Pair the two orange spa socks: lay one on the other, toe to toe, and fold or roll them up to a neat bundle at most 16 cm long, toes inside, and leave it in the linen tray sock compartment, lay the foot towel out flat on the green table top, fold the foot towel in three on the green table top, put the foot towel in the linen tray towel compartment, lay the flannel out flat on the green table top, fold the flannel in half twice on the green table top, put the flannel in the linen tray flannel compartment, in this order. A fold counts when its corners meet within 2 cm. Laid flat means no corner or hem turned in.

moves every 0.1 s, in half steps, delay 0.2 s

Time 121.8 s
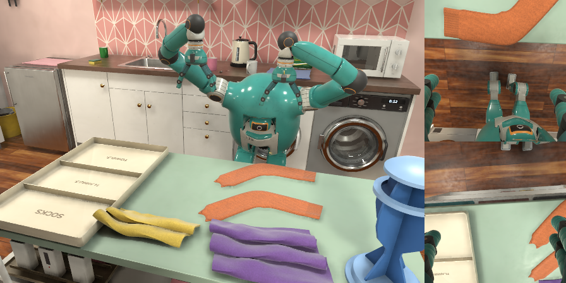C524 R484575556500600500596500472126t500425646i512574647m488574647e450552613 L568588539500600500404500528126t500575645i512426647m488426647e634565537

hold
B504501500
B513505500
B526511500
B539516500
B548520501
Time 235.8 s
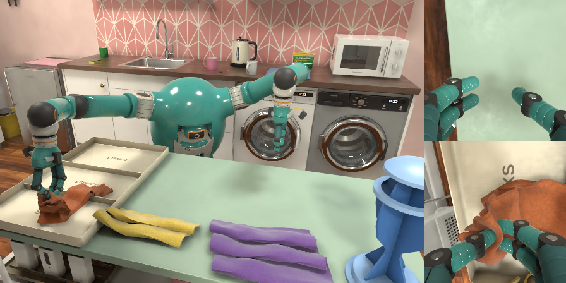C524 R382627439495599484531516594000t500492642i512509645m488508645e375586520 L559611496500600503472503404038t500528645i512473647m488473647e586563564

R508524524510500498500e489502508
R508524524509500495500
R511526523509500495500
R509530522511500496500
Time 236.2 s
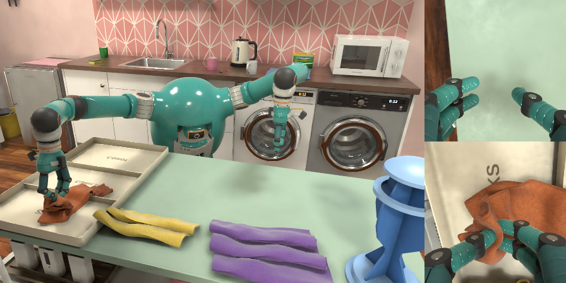C524 R384632444497600491531510595000t500492642i512509645m488508645e373587522 L559611496500600503472503404038t500528645i512473647m488473647e586563564

R508526520510500498500
R506520514507500499500
R504514511505500498500
R502508505
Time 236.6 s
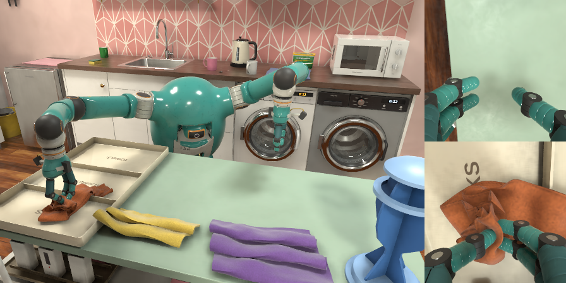C524 R386638449499600498531502595000t500492642i512509645m488508645e371589523 L559612496500600503472503404038t500528645i512473647m488473647e586563564

hold
hold
hold
hold
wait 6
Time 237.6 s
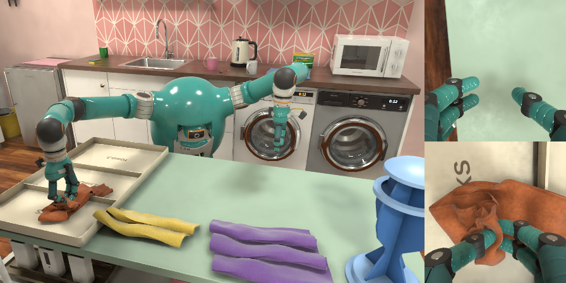C524 R387640450500600500531500595000t500492642i512509645m488508645e371590523 L559611497500600503472503404038t500528645i512473647m488473647e586563564

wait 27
R500502504m500484492
R501502507t500511495i500490496m500490496
R503500508t500496501i500503500m500504500
R503500508t500486503i500511501m500512501
R501494507t500485503i500512501m500513501
R500486504t500486502
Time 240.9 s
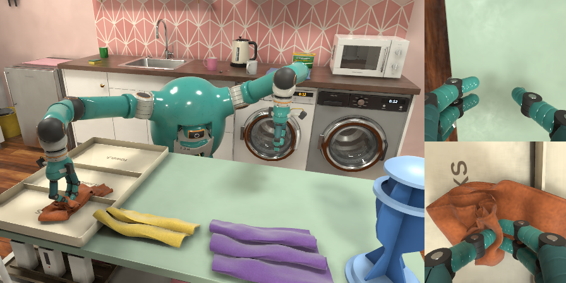C524 R387640451500600500531500595001t500492643i512510645m488509645e369589524 L559611497500600503472503404038t500528645i512473647m488473647e586563564

R499476502t500491501i500504501m500504501
R500470500t500498500m500501500
R503468504500502500500t500502500
R505470509500506500500
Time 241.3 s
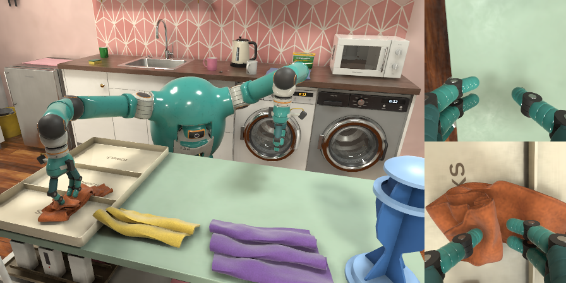C524 R387637453500600500531500595029t500475646i512521646m488521647e369589524 L559611497500600503472503404038t500528645i512473647m488473647e586563564

R510476516500510500500
R515482523500514500500
R521488530500516500500
R524490536500516500500t500499500i500501500m500501500
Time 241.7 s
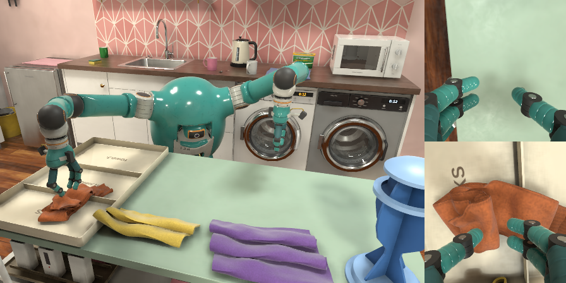C524 R388631454500600500535500594028t500477646i512522647m488521646e369587525 L559611497500600503472503404038t500528645i512473647m488473647e586563564

R529494541500516500500
R529496541501516498500m500501500
R528502538501516498500m500501500
R526506533502516501500
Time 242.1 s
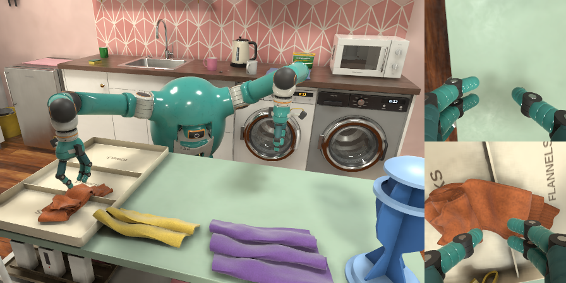C524 R393628462499600499546501589029t500476646i512522647m488522646e365585530 L559611497500600503472503404038t500528645i512473647m488473647e586563564

R524510532502516501500
R525512530501514498500t500499500i500501500m500501500
R523512527501514498500
R516512521500512500500
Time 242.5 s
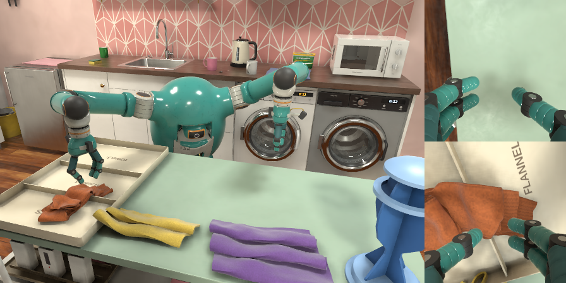C524 R399629470499600500557501582030t500476646i512523647m488523647e362585533 L559611496500600503472503404038t500528645i512473647m488473647e586563564

R513512515500508500500
R511510510501504498500
R506504505501502498500
hold
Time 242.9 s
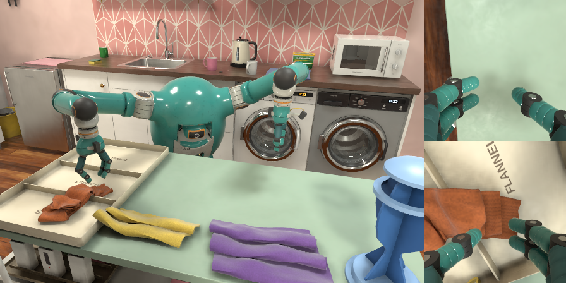C524 R403632475500600500564501577031t500475646i512524647m488524647e360585535 L559611497500600503472503404038t500528645i512473647m488473647e586563564

hold
hold
R501506503499502502500t500501500i500499500m500499500
R501514507m500499500
R502520510499502502500t500504499i500496499m500497499
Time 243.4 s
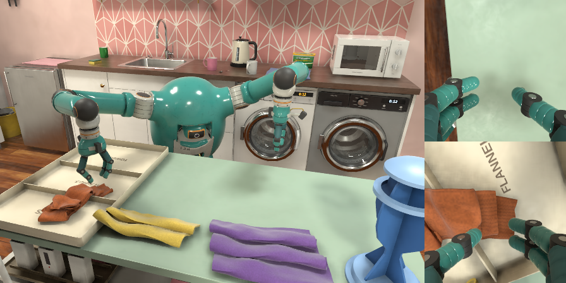C524 R404632475500600500564500577031t500475646i512524647m488524647e360585535 L559611497500600503472503404038t500528645i512473647m488473647e586563564

R501526512t500502500i500498500m500498500
R500528509497502501500t500504499i500496499m500497499
R500530504t500500501i500501500m500500501
R501530503499500502500t500499500i500501500
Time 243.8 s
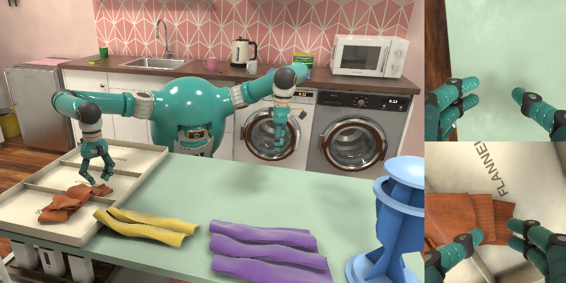C524 R404637477499600499565501576026t500478645i512521647m488522646e359586536 L559611497500600503472503404038t500528645i512473647m488473647e586563564

R502530501
R499524502
R499516502
R498510499
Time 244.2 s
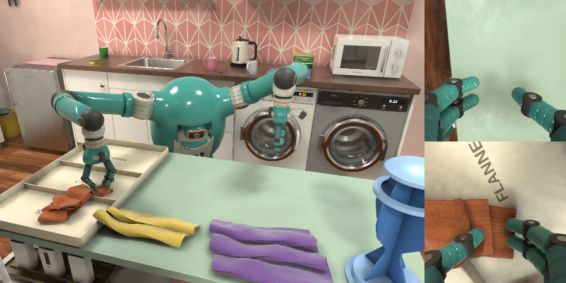C524 R404643478498600498566503575026t500478645i512521646m488522647e358587537 L559611497500600503472503404038t500528645i512473647m488473647e586563564

Rt500502500i500498500m500498500
Rt500504499i500497499m500496499
R497508496t500502500i500498500m500497500
R495508496t500503500m500497500
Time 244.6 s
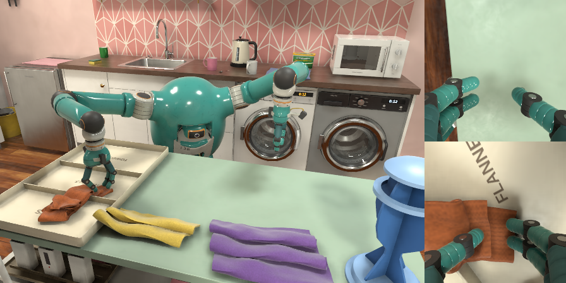C524 R404644478498600498566503575026t500478645i512521646m488521647e358587537 L559611497500600503472503404038t500528645i512473647m488473647e586563564

R495508496t500510497i500493498m500492498
R495508496t500503501i500496501m500495500
R495508497t500502501i500497501
R496506498t500501501i500498501m500497501
